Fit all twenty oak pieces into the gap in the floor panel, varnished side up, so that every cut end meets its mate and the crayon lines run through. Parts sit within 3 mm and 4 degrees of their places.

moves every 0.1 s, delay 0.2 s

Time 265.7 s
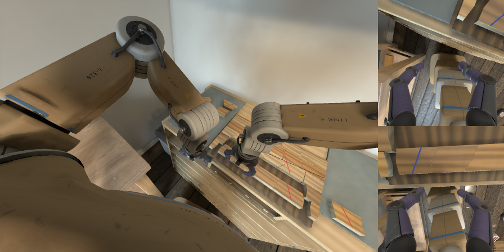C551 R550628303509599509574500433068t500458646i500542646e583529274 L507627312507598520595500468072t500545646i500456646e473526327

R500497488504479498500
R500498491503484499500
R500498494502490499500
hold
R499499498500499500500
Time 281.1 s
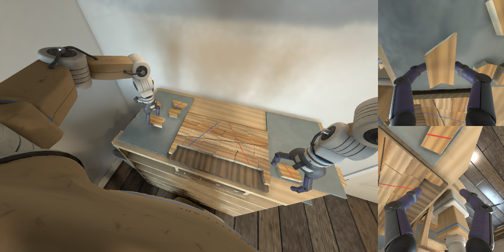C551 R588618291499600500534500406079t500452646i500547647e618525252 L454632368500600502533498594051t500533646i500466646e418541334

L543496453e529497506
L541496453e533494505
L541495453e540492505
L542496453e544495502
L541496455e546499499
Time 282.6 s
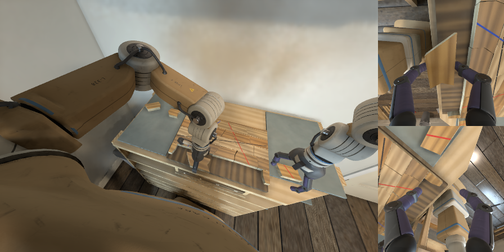C551 R588618291499600500534500406079t500452646i500547647e618525252 L510630308499600501533499594051t500533646i500466646e469537330

hold
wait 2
L499499500
L498499501
L497499501
hold
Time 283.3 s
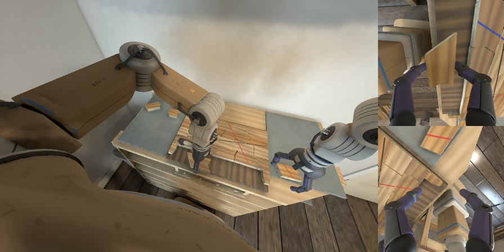C551 R588618291499600500534500406079t500452646i500547647e618525252 L510630308500600501533499594051t500533646i500466646e469537330

L499499500
hold
hold
L498501499
L498505499
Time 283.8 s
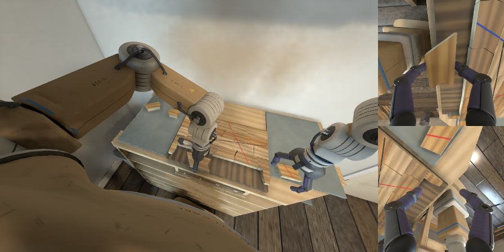C551 R588618291499600500534500406079t500452646i500547647e618525252 L510631308500600501533499594051t500533646i500466646e468537330

L498509499
L497512499
L497513500
L498512500
L499510499499500500500
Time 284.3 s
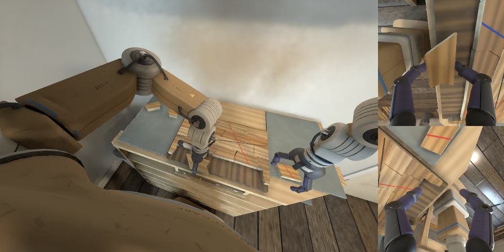C551 R588618291499600500534500406079t500452646i500547647e618525252 L509636308500600501533500594051t500533646i500466646e468540330

L499508499
L499505498
L499502499
hold
hold
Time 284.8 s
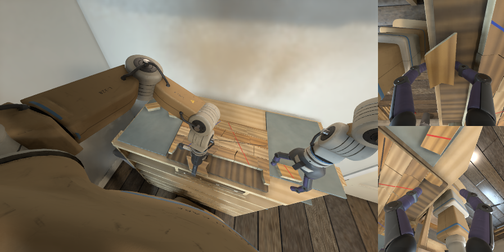C551 R588618291499600500534500406079t500452646i500547647e618525252 L509641308499600500533501594051t500533646i500466646e469544330

L499499499t500484496i500526493
Lt500493499i500512498
Lt500501500i500499500
Lt500502500i500497500
Lt500504500i500496500
Lt500508500i500493500
hold
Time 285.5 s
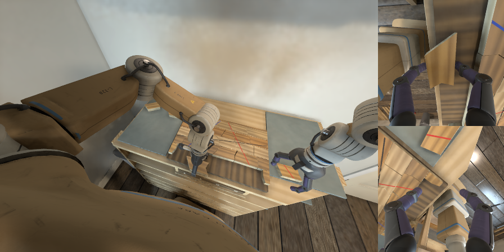C551 R588618291499600500534500406079t500452646i500547647e618525252 L509641308499600500533500594055t500535646i500464647e469545330

Lt500504500i500496500
Li500499500
L499496499
L499492499
L496487501501499500500
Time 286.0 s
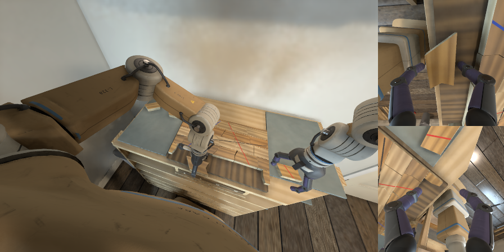C551 R588618291499600500534500406079t500452646i500547647e618525252 L509641308499600500533501594068t500542646i500458647e469545330

L490484503
L481483507500498501500
L471484512500496502500
L461488518500494503500
L454492523500493503500e460489512
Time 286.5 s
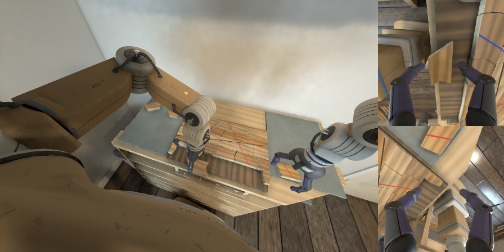C551 R588618291499600500534500406079t500452646i500547647e618525252 L504634311499600501530500595068t500542646i500458647e464540332

L451496526501493503500
L450497528501493503500
L451497527500493503500
L449499525500493503500
L449499524501493503500
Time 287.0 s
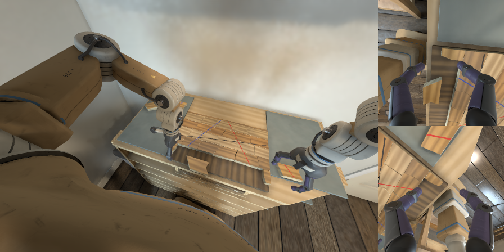C551 R588616291499600500534500406079t500452646i500547647e618524252 L479630324494600501518500598068t500542646i500458647e442534337

L448498524501493504500e460494493
L448496523501492504500
L448495522501492503500
L448496523500493503500
L450496523500493504500
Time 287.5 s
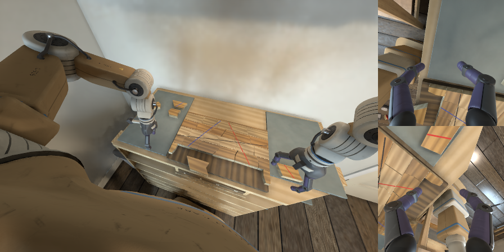C551 R588617291499600500534500406079t500452646i500547647e618525252 L451630338488599500504500600068t500542646i500458647e417533334

L449496524501492504500
L449496523501493503500e480498488
L448496523500493503500e486496491
L449495524500493504500e490499494
L455494523501493504500e495501497
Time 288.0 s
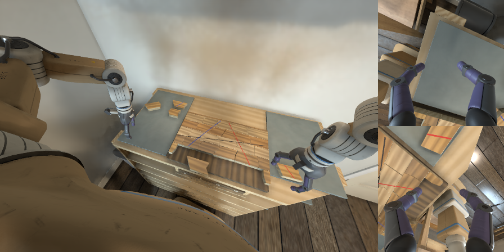C551 R588617291499600500534500406079t500452646i500547647e618525252 L423629351484599497490501600068t500542646i500458647e399532326

L461494520501494503500e501502500
L472495514501496503500e502500502
L482496508501498502500
L492497503
L497498500
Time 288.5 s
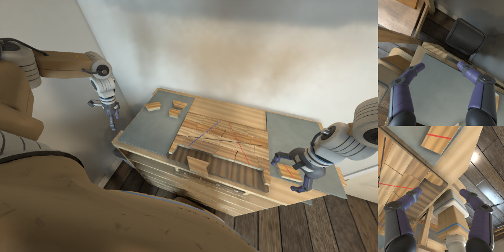C551 R588618291499600500534500406079t500452646i500547647e619525252 L402627361480598495480501598068t500542646i500458647e396532323

hold
hold
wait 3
L503498498
hold
hold
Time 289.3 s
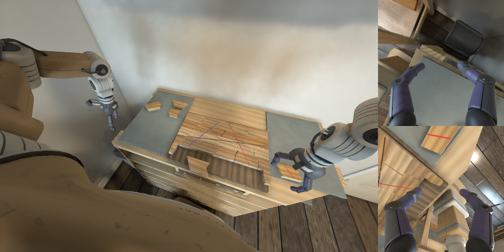C551 R588618291499600500534500406079t500452646i500547647e619525252 L400627362479598496480500598068t500542646i500458647e396533323

hold
B500500496
B500501486
B499503473
B498504460
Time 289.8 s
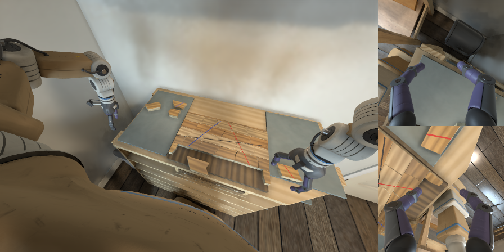C551 R588618291500600500534500406079t500452646i500547647e619525252 L401627362479598496480500598068t500542646i500458647e396532323

B498505448
B498506438
B498506433
B497506427
B497507427
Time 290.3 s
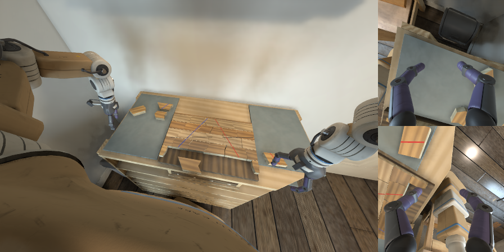C551 R588618291499600500534500406079t500452646i500547647e619525252 L401627362479598496480500598068t500542646i500458647e396532323

B498507430
B498506434
B498505441
B498504452
B499503465
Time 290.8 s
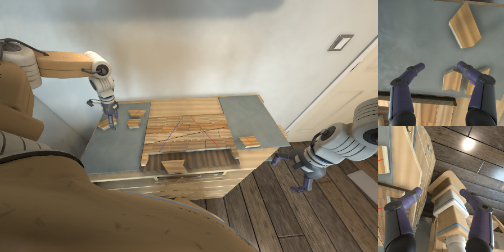C551 R588618291499600500534500406079t500452646i500547647e619525252 L401627362479598496480500598068t500542646i500458647e396533323

B499502478
L500498499
hold
hold
hold
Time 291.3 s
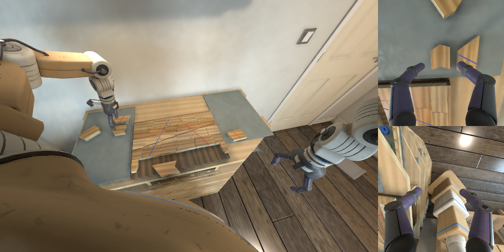C551 R588618291499600500534500406079t500452646i500547647e619525252 L401627362479598496480500598068t500542646i500458647e396532323

L498501496500499500500 B500500500
L495505494
L495505495501499500500
L497502496
hold
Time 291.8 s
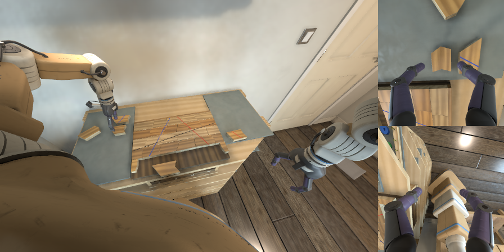C551 R588618291499600500534500406079t500452646i500547647e619525252 L399629361479598495479500598068t500542646i500458647e395533323

hold
hold
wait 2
L499498498
hold
hold
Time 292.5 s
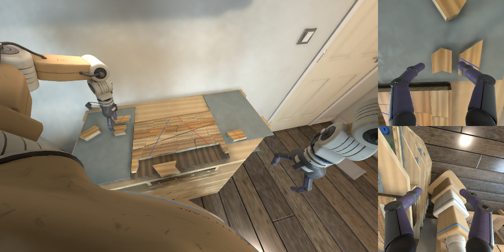C551 R588618291499600500534500406079t500452646i500547647e619525252 L399629360479598496478499598068t500542646i500458647e394534322

hold
L501503499t500497500i500504500
L501509499t500494499i500509499
L502515498t500498500i500503500
L502519499500500500500t500501500i500498500
L501519499
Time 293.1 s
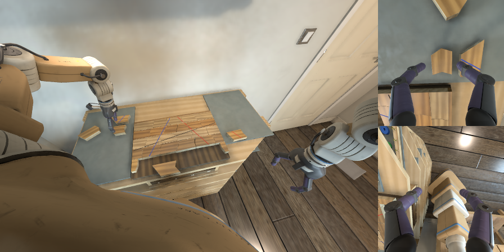C551 R588618291499600500534500406079t500452646i500547647e619525252 L398631361479598496478499598065t500541646i500459647e395535322

L501516498
L501512498i500499500
L500507498500500500500
hold
L501499498
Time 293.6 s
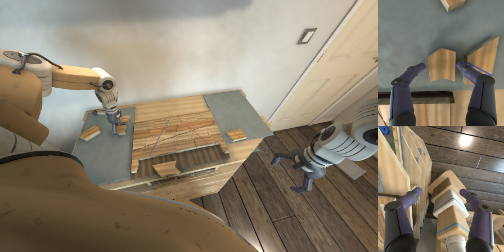C551 R588618291499600500534500406079t500452646i500547647e619525252 L399642360479598495478500598064t500541646i500460646e398539325

hold
hold
Lt500494500i500506500
L500498499t500488500i500512500
Lt500495500i500504500
Lt500496500i500508499
